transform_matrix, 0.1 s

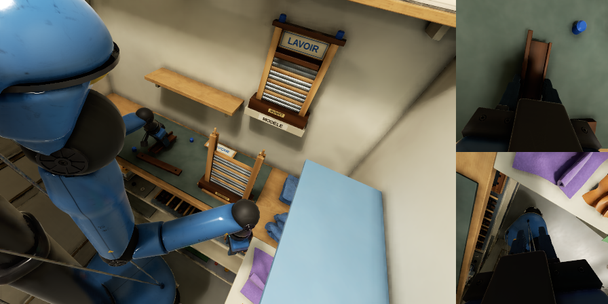R 320 -385 981, 0 0 -100, -58 -82 0, 26. L 482 231 915, 39 6 -92, 23 -97 3, 43. Base. Camera 39 -481 1696, 59 40 -70, 67 -73 15
right matrix: 0.817 -0.576 -0.003 0.320 -0.576 -0.817 0.002 -0.385 -0.004 0.000 -1.000 0.981; gripper: 0.026
left matrix: 0.894 0.227 0.386 0.482 0.222 -0.973 0.060 0.231 0.389 0.032 -0.921 0.915; gripper: 0.043
base: 0.000 0.000 0.000

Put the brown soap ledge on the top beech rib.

right matrix: 0.817 -0.576 -0.002 0.320 -0.576 -0.817 0.003 -0.385 -0.004 -0.001 -1.000 0.981
left matrix: 0.908 0.083 0.410 0.490 0.103 -0.994 -0.027 0.188 0.406 0.067 -0.912 0.938; gripper: 0.033
